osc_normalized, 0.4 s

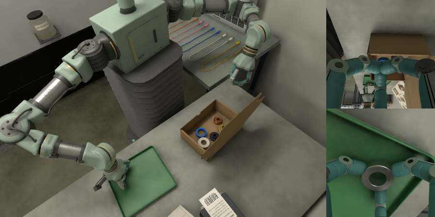R 328 -429 6, 0 0 -100, -95 31 0, 36, tips 0 -30 134, 22 11 132, -21 12 131. L 430 220 149, 0 -47 -88, 87 44 -23, 0, tips 0 7 132, 6 -3 133, -5 -3 133. Base. Camera 719 -405 869, -49 34 -80, 68 72 -12

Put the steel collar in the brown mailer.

[0.003, -0.001, 0.103, 0.000, 0.000, 0.000, 0.70, 0.000, 0.000, 0.000, 0.000, 0.000, 0.000, 0.000, 0.000, 0.000, 0.002, -0.001, -0.001, 0.000, 0.000, 0.000, 1.00, 0.000, 0.000, 0.000, 0.000, 0.000, 0.000, 0.000, 0.000, 0.000, 0.000, 0.000, 0.000]
